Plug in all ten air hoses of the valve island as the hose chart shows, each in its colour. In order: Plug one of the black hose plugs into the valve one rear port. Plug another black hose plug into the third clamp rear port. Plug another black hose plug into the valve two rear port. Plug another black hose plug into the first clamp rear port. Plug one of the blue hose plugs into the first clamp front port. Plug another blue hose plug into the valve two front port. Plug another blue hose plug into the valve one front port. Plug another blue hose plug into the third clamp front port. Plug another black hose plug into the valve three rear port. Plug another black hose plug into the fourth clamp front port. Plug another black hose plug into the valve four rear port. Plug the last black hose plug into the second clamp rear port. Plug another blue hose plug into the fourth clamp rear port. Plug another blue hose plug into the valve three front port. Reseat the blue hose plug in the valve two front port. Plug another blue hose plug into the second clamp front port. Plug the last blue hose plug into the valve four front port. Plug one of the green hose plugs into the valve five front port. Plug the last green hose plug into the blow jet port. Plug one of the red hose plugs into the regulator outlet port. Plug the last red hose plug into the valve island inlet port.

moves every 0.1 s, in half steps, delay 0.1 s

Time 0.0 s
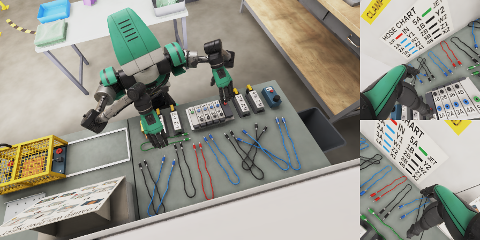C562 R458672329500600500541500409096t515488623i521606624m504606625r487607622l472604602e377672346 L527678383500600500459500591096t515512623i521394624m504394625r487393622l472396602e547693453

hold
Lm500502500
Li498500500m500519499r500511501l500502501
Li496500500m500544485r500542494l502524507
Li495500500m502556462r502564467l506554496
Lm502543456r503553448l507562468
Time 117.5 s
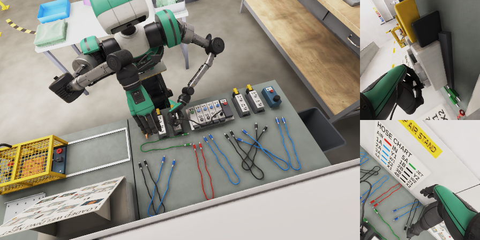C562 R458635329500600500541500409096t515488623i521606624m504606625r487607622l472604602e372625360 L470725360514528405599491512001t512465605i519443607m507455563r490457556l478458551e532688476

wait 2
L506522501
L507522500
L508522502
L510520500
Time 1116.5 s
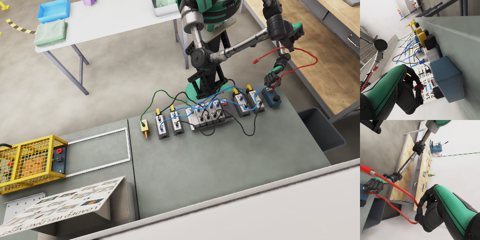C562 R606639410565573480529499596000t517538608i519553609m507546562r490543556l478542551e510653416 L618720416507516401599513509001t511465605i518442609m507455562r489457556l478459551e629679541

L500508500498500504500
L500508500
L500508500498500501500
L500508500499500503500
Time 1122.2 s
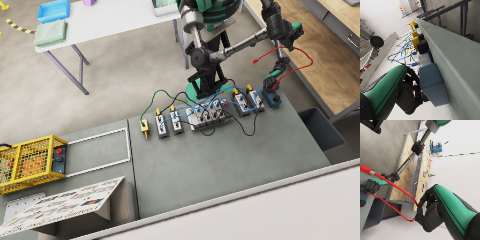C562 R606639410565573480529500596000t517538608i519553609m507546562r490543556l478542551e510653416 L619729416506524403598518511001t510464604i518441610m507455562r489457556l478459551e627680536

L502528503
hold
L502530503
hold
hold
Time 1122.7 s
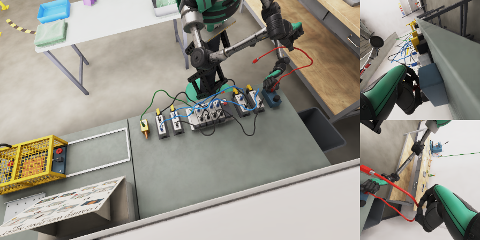C562 R606639410565573480529500596000t517538608i519553609m507546562r490543556l478542551e510653416 L619730416506524403598518511001t509464604i518440610m507455562r489457556l478459551e626680535

hold
L501522504
L501516504
L501510504
L501504504
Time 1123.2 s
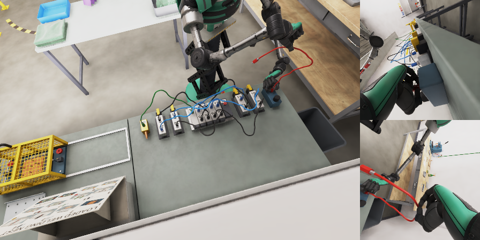C562 R606639410565573480529499596000t517538608i519553609m507546562r490543556l478542551e510653416 L619730416507525403598517511001t509464604i518441610m507455562r489457556l478459551e627680536

L502500503
L502498503
hold
L502500503
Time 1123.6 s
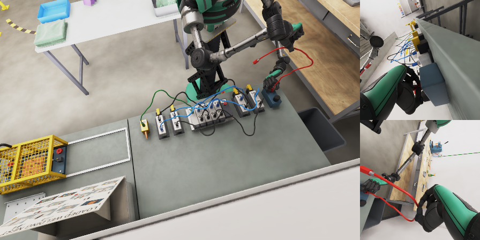C562 R606639409565573480530499596000t517538608i519553609m507546562r490543556l478542551e510653416 L619729416507526404598517511001t512464604i518441610m507455562r489457556l478459551e628679537

hold
hold
hold
L501500502
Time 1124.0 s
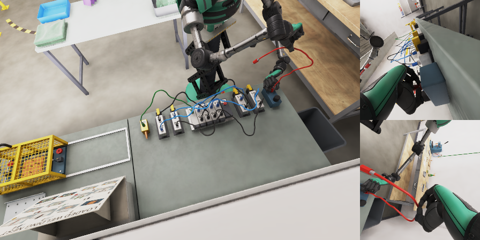C562 R606639409565573480529499596000t517538608i519553609m507546562r490543556l478542551e510653416 L619729416507526404598517511001t513464604i518441610m507455562r489457556l478459551e628679537

hold
hold
L501500502
Lt503492496i503511493
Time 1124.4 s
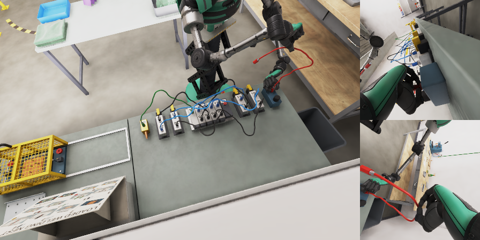C562 R606639410565573480529499596000t517538608i519553609m507546562r490543556l478542551e510653416 L619729416507526404598517511001t513464604i518441610m507455562r489457556l478459551e628679537

Lt500499499i500502499
Lt499501500i499499500
Lt499502500i498498499
Lt500503500
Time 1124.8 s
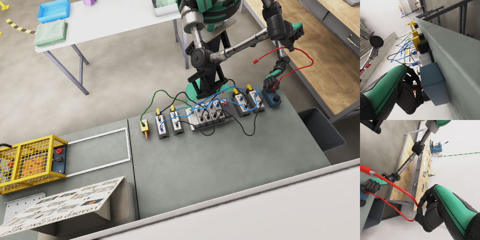C562 R606639410565573480529499596000t517538608i519553609m507546562r490543556l478542551e510653416 L619729416507526404598517511003t513465604i518440610m507455562r489457556l478459551e628679537

Lt501504501i500497500
Lt501508502i499492499m500501503r500501502l500501502
Lt503509503i499494499m500502507r501503503l501503503
Lt503504501m500501509r500502506l500502505
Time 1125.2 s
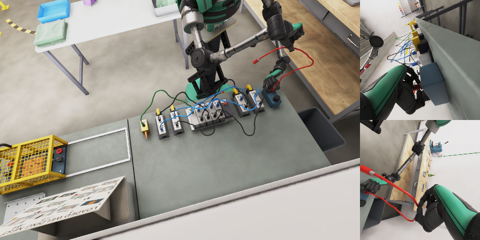C562 R606639410565573480529499596000t517538608i519553609m507546562r490543556l478542551e510653416 L619729416507526404598517511013t514472606i517433609m507456565r490459558l478460553e628679537

Lt503500500i500500499m500501507r500501504l500501503
Lm500500505r500500503l500500502
Lr500500502l501500502
Lt501500500r500500502
L499500503m500499501r500500502
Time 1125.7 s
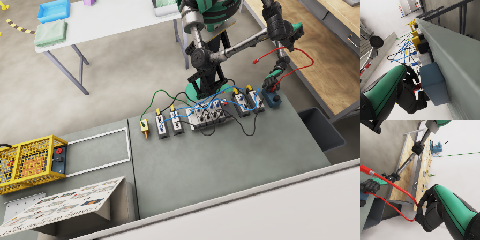C562 R606639410565573480529499596000t517538608i519553609m507546562r490543556l478542551e510653416 L619729416507526404598517511013t517473606i517433608m507457573r490460563l479461557e628679537

Lr500500502l500500502
L501498504r500500502
Lr500500502
Ll500500501
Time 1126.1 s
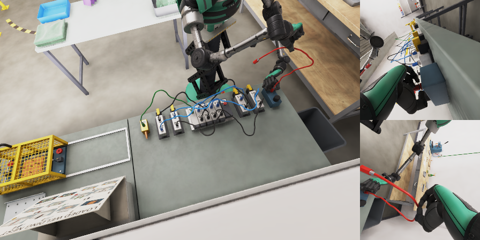C562 R606639410565573480529499596000t517538608i519553609m507546562r490543556l478542551e510653416 L619728416507526404598517511013t517473606i517433608m507456574r490460565l479461559e628679537

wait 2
L500498500
L500496500
L500492500
L498490501
L498488501502500496500
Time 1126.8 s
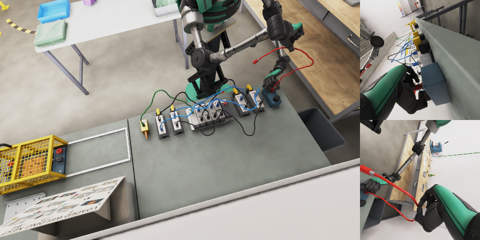C562 R606639410565573480529499596000t517538608i519553609m507546562r490543556l478542551e510653416 L619728416507526404598517511013t517473606i517433608m507456574r490460566l479461560e629679538

L497490499503498491500
L498490497503494486500
L497492495504494485500
L497490492503494486500
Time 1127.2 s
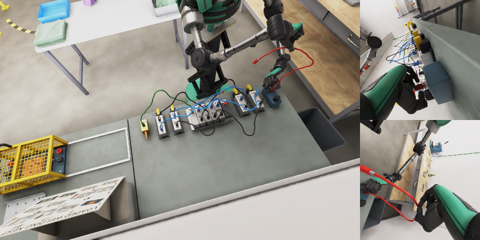C562 R606639410565573480529499596000t517538608i519553609m507546562r490543556l478542551e510653416 L619726416511527404599510514013t517473606i517433608m507456574r490460566l479461560e631677540

L498492494503494486500
L498494494502496489500
L498496494503498493500
L498498497501498497500
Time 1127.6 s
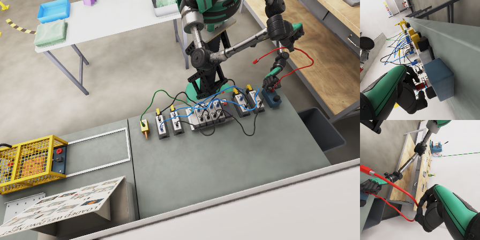C562 R606639410565573480529499596000t517538608i519553609m507546562r490543556l478542551e510653416 L619724415516528405598501517013t517473606i517433608m507456574r490460566l479461560e633676540

hold
L500500500
hold
hold
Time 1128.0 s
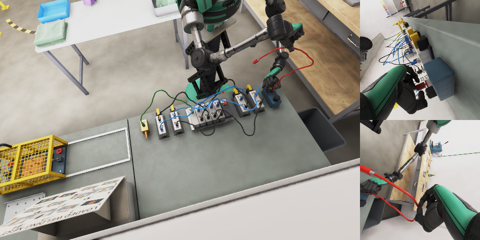C562 R606639410565573480529499596000t517538608i519553609m507546562r490543556l478542551e510653416 L619724414517527405598500518013t517473606i517433608m507456574r490460566l479461560e632676540

Lt500499500i500502500
Lt500495500i500505500
hold
Li500505500
Lt500503500i501505500
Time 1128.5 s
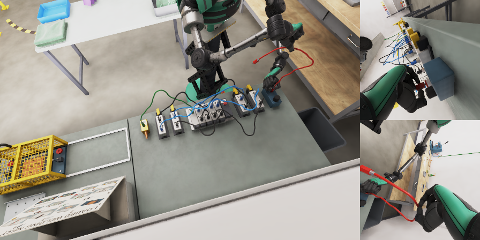C562 R606639410565573480529499596000t517538608i519553609m507546562r490543556l478542551e510653416 L619724414517527405598500518007t517469606i518438608m507456574r490460566l479461560e632676540

Li501505500
Li501505500
Lt500498500i500502499
Lt501491497i501507496m500500498r500500498l500500498
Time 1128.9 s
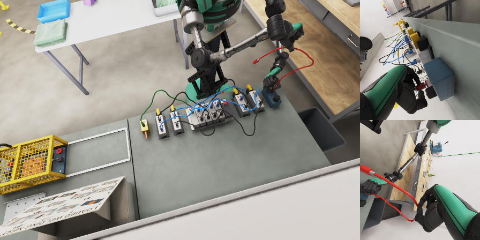C562 R606639410565573480530499596000t517538608i519553609m507546562r490543556l478542551e510653416 L619724414517527405598500518008t517472606i519443608m507456574r490460566l479461560e632676540

Lt501485494i502511492m500500497r500500497l501500497
Lt502484492i503514491m500500497
Lt502485493i503515491m500500497r500500497l501499497
Lt502485493i503516491m500500497r500500497
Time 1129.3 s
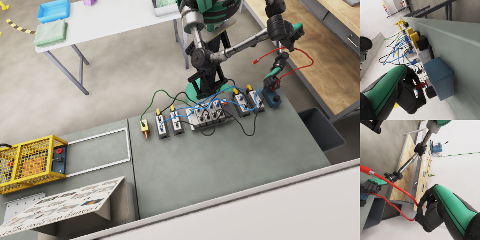C562 R606639410565574480529499596000t517538608i519553609m507546562r490543556l478542551e510653416 L619724414517527405598500518002t517467605i519443607m507456571r490460563l479461557e632676540

Lt501489495i502513493m500500497l500500498
Lt501493497i501509496m500500497r500500497l500500498
Lt501494497i500508496m500500497l500500498
Lt501492496i500510494m500500497r500499497l500499498
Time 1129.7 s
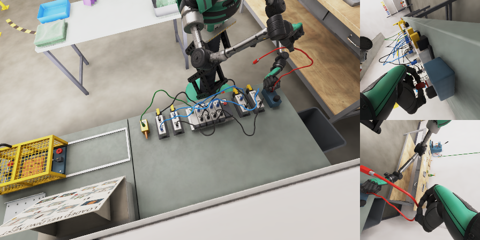C562 R606639410565573480529499596000t517538608i519553609m507546562r490543556l478542551e510653416 L619724414517527405598500518003t517467606i519443608m507456567r490460560l479460554e632676540

Lt501495497i502509495m500500497r500499497l500499498
Lm500500497
Lt501494497m500499498r500499498
Lt501492496i501511494l500499499
Lt501490495i501513493r500498499
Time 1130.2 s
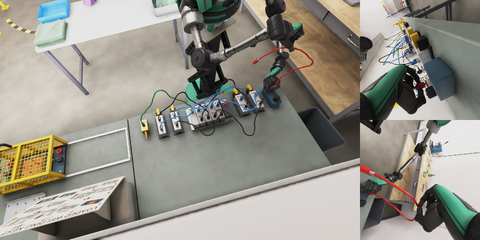C562 R606639410565573480529499596000t517538608i519553609m507546562r490543556l478542551e510653416 L619724414517527405598500518003t517467606i519443608m507455563r490459557l479459552e632676540

hold
Lt501494497i501509495m500500499
L501504502502500499500t501492496i495510494
L502504503t501490494i495511493
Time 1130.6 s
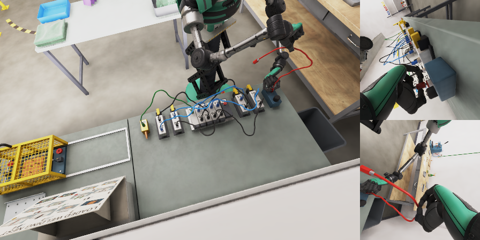C562 R606639410565573480530499596000t517538608i519553609m507546562r490543556l478542551e510653416 L618724414517528405598501518003t518467606i523443608m507455563r490457556l478458551e633676540

Lt503488493i501513492
Lt503487492i503515491
Lt503486492i501516490
hold
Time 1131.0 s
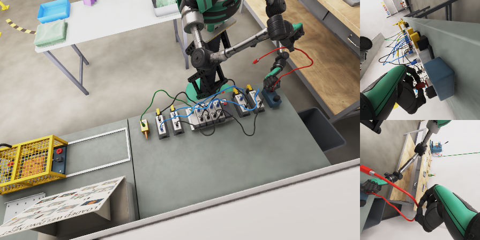C562 R606639410565574480529499596000t517538608i519553609m507546562r490543556l478542551e510653416 L619724414517528406598500518002t517466606i519444607m507455562r490457556l478458551e633675540

hold
L498504501
L498510501
L498516501
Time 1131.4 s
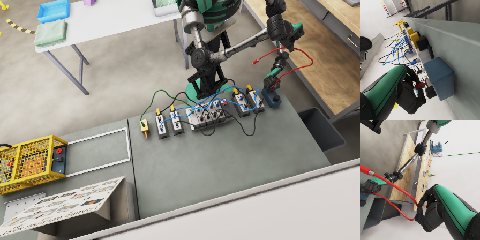C562 R606639410565573480529499596000t517538608i519553609m507546562r490543556l478542551e510653416 L619724414517528405598500518002t517466606i519444607m507455562r490457556l478458551e632676540

L499518503
L499520503
L501522504
L499522506
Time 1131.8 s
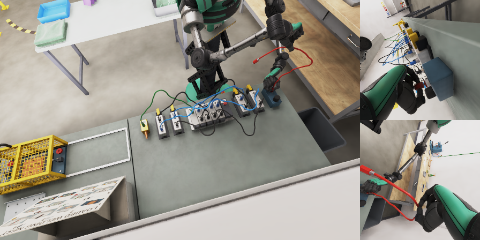C562 R606639410565573480529499596000t517538608i519553609m507546562r490543556l478542551e510653416 L619725414517527405598500518000t516465605i519445607m507455562r490457556l478458551e632676539

L499524506
Lt504487493
L498524508t504484492i503515491m500500501
hold
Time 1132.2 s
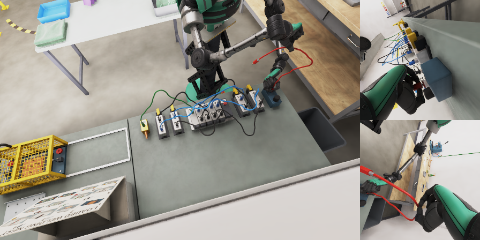C562 R606639410565573480530499596000t517538608i519553609m507546562r490543556l478542551e510653416 L619726413517528405598500518000t515465605i519446607m507455562r490457556l478458551e631677538

L498524508
L498526508
hold
hold
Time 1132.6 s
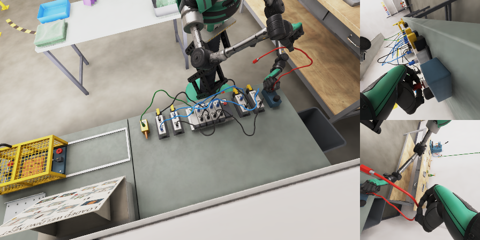C562 R606639410565573480529499596000t517538608i519553609m507546562r490543556l478542551e510653416 L619726413517528405598500518000t514464605i519446607m507455562r490457556l478458551e631677538

L500526510
hold
Li503516490
hold
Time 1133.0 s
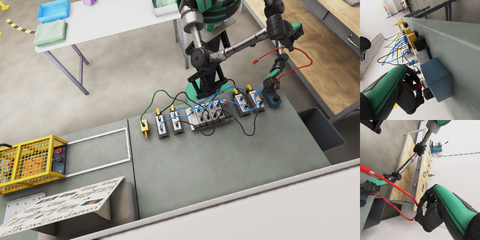C562 R606639410565573480529499596000t517538608i519553609m507546562r490543556l478542551e510653416 L619726413517528405598501518000t514464605i519446607m507455562r490457556l478458551e631677538

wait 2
L498520508
L498514508
L498510508
L498506508t506483491
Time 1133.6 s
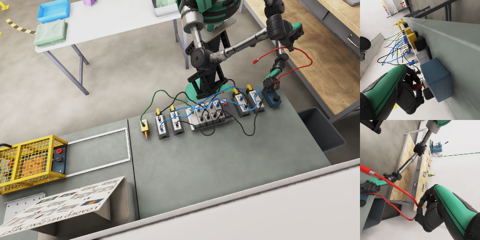C562 R606639410565573480529499596000t517538608i519553609m507546562r490543556l478542551e510653416 L619726413517528406598500518000t514464605i519446608m507455562r490457556l478458551e631676539

L500502510
L500500510
L498500508
hold
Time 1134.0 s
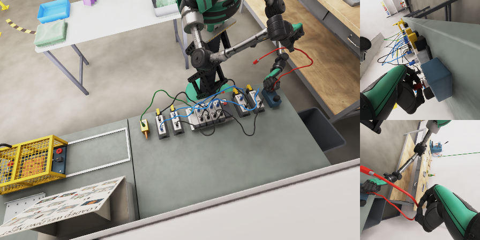C562 R606639409565574480530499596000t517538608i519553609m507546562r490543556l478542551e510653416 L619726414517528406598500518000t515464606i519446609m507455563r490457556l478458551e632676539

hold
hold
L499498503
hold
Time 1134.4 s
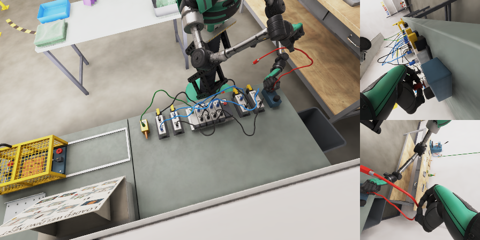C562 R606639409565574480529499596000t517538608i519553609m507546562r490543556l478542551e510653416 L619726414517528406598500518000t515464606i519446609m507455563r490457556l478458551e632676539

hold
hold
L498498501
hold
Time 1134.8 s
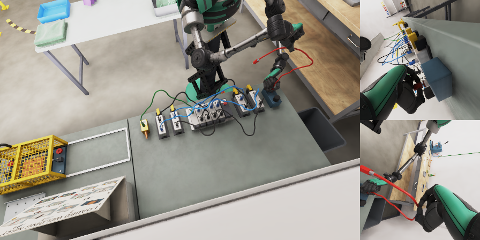C562 R606639409565574480529499596000t517538608i519553609m507546562r490543556l478542551e510653416 L619726413517528406598500518000t516464606i519446608m507455563r490457556l478458551e632676539

hold
hold
hold
hold
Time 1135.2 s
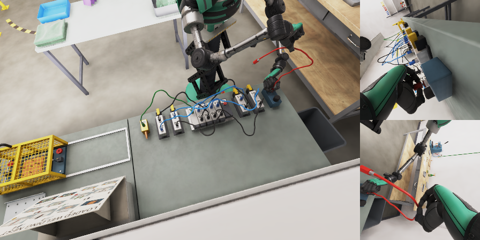C562 R606639410565574480529499596000t517538608i519553609m507546562r490543556l478542551e510653416 L619726413517528405598500518000t516464606i519446608m507455563r490457556l478458551e632676539

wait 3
Lt503488494i502511492m500500502r500500502l500500501
Lt502498499i500499497m500503504r500503503l501503503
Lt501506501i498489499m499501509r500503507l501502505
Lt501507501i498488499m499501506r500502508l500501504
L500500500t501507501i498488500m500500506l500500503
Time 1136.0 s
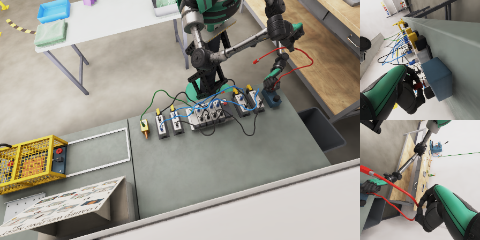C562 R606639410565573480529499596000t517538608i519553609m507546562r490543556l478542551e510653416 L619725414517528405598500518004t517468606i518440607m506457568r490460561l479461555e632676539

Lt501506501i499495500m500500505
Lt501502500i500499500m500499505r500500502l500500502
Lt500500499i500502500m500499506l500500502
Lt500498499m500499507
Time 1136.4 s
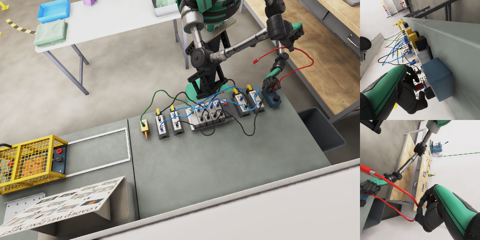C562 R606639410565573480529499596000t517538608i519553609m507546562r490543556l478542551e510653416 L619726414517528405598500518014t518474607i517433607m506457572r490460566l479461557e632676539

Lm500499507l500500502
L497502499
L497502502
L498502501
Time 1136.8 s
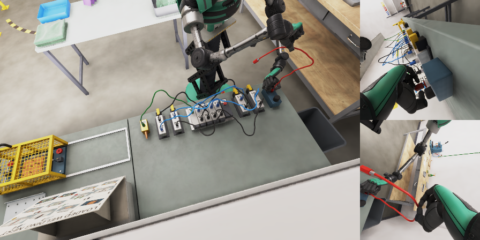C562 R606639410565573480529499596000t517538608i519553609m507546562r490543556l478542551e510653416 L618726415517528405598500518012t518472606i517434608m506457577r490460566l478461560e632676540

hold
L502500499
Lm499499501
hold
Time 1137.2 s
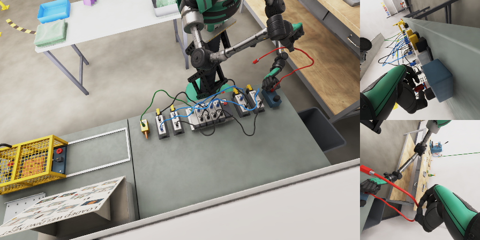C562 R606639410565573480530499596000t517538608i519553609m507546562r490543556l478542551e510653416 L618726415517528405598500518012t518472606i517434608m506456578r490460566l478461560e632676540

Lm500499500
Lm500500499
Lm500500499
L500498500m500500498
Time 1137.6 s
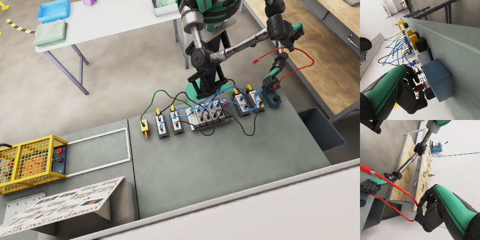C562 R606639410565573480529499596000t517538608i519553609m507546562r490543556l478542551e510653416 L618726415517528405598500518012t518472606i517434608m506456577r490460566l478461560e632676540

L501496502m500500498
L501494504
L501494504m500501499
L498492504m500501499
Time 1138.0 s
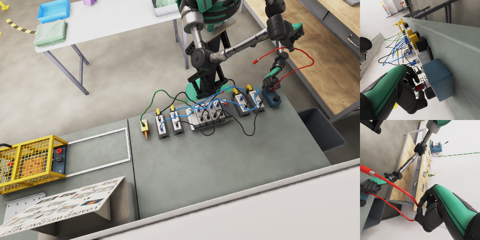C562 R606639410565573480529499596000t517538608i519553609m507546562r490543556l478542551e510653416 L619725415517528406598500518012t518472606i517434608m506456575r490460566l478461560e633676541

L499492503
L499494503
hold
hold
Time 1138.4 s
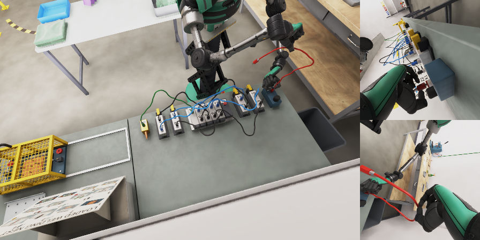C562 R606639410565573480529499596000t517538608i519553609m507546562r490543556l478542551e510653416 L619724416517528406598500518012t518472606i517434608m506457574r490460566l478461560e633675542

hold
L499500503t500495500i501505500
hold
hold
Li500505500
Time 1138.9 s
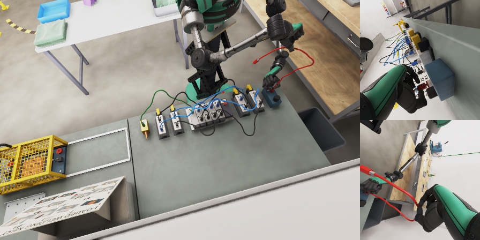C562 R606639410565573480529499596000t517538608i519553609m507546562r490543556l478542551e510653416 L619724416517528406598500518006t518468606i518438608m506457574r490460566l478461560e633675542

Lt500503500i500505500
Li500505500
Lt500501500i500501500
Lt501493498i501505497m500500499r500499498l501500499
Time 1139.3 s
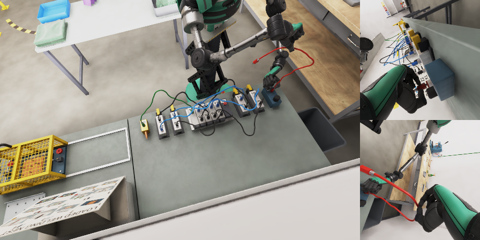C562 R606639410565573480529499596000t517538608i519553609m507546562r490543556l478542551e510653416 L618724416517528405598500518006t517470606i518442608m506457574r490460566l478461560e633675542

Lt501486494i502511493m500500497r500500497l501500497
Lt502482491i503515490
Lm500500497r500500497
Li504517489m500500497r500500497l500500498
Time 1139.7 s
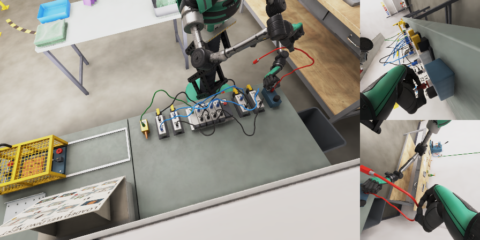C562 R606639410565574480529499596000t517538608i519553609m507546562r490543556l478542551e510653416 L619724416517528406598500518003t518467606i518442608m506457571r491460564l479460557e633675542

Lm500500497l500500498
Lm500500497r500500497l500500498
Lm500500497r500500497l500499498
hold
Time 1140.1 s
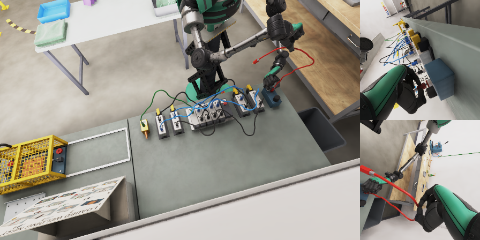C562 R606639410565574480529499596000t517538608i519553609m507546562r490543556l478542551e510653416 L619724416517528406598500518002t518467607i518443609m506457568r491460560l479460555e633675542

Lm500500497r499499497l500499498
L498502501
L498508501
L498514501m500499498r500499499l500499498
L498518501
